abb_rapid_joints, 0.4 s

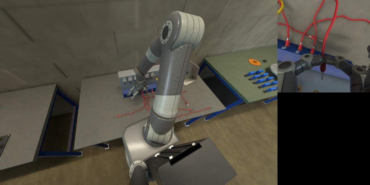R joints 38 27 29 130 -40 32 -88, 454 -90 950, 2 -3 -100, -10 99 -3, 0, tips 0 -13 158, 30 111 167, 0 10 161, -30 111 168. Torso joints 841. Base. Head -24 56. Camera 4 128 1698, 51 -22 -83, -40 -91 0
MoveAbsJ [38.0,27.0,28.7,130.5,-39.7,32.2,-87.9], vmax, fine, tool0;
g_MoveTo 0.0;
Set_thumb [0.0,-13.0,158.0];
Set_index [30.3,110.7,167.4];
Set_middle [0.0,9.8,160.6];
Set_ring [-30.3,110.9,167.9];
Set_torso [841.4];
Set_base [0.0,0.0,0.0];
Set_head [-23.8,56.5];

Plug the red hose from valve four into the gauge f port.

MoveAbsJ [45.6,27.3,24.2,126.6,-39.7,33.6,-92.5], vmax, fine, tool0;
Set_thumb [0.0,0.0,150.1];
Set_index [30.3,107.2,169.6];
Set_middle [0.0,-10.3,147.6];
Set_ring [-30.3,108.4,168.9];
Set_base [-0.1,0.0,0.0];
